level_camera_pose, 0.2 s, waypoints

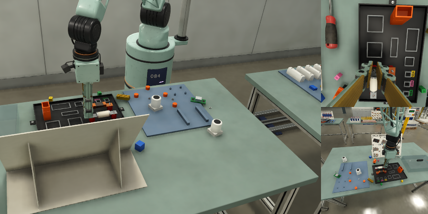R -214 761 1057, 0 100 0, -28 0 96, 13. Base. Camera 1617, 5 56 83, 100 -10 0
R447690514500600500472500596013 B500500500

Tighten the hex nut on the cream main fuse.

R447690513500600500438500578013
